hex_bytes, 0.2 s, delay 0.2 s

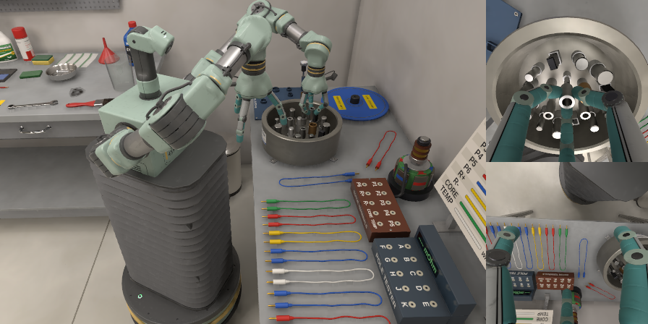R 15 544 854, 0 100 0, 45 0 89, 142, tips 0 -82 147, 71 41 147, -71 41 147. L 241 725 1205, 0 100 0, 87 0 -49, 17, tips 0 16 145, 15 -8 145, -14 -8 144. Base. Camera 1707, -2 63 78, 100 2 0

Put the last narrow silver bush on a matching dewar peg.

800800800800800800000800800800800800800800800800802807805800800800FC78007FD7EF8017F380D800800800800800800
